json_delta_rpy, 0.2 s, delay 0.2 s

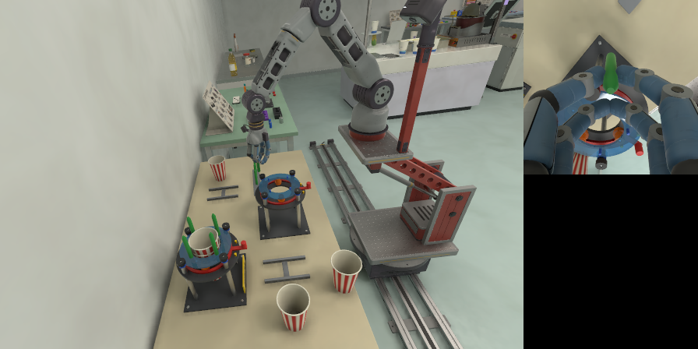R 749 151 260, 1 0 -100, -72 -69 0, 7, tips 18 -11 146, 18 12 146, -18 4 144, -18 -6 144. Base. Camera 739 1102 830, 1 -83 -56, -99 6 -11

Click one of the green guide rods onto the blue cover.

{"arm": {"position": {"x": -13.1, "y": 51.6, "z": 4.4}, "rotation": {"roll": -0.2, "pitch": -0.2, "yaw": 2.8}, "grip": 0.00, "thumb": {"thumb_x": 0.0, "thumb_y": -1.2, "thumb_z": 0.9}, "index": {"index_x": 0.5, "index_y": 1.0, "index_z": 1.5}, "middle": {"middle_x": 0.0, "middle_y": 1.4, "middle_z": 1.4}, "ring": {"ring_x": 0.0, "ring_y": -1.2, "ring_z": 2.2}}}
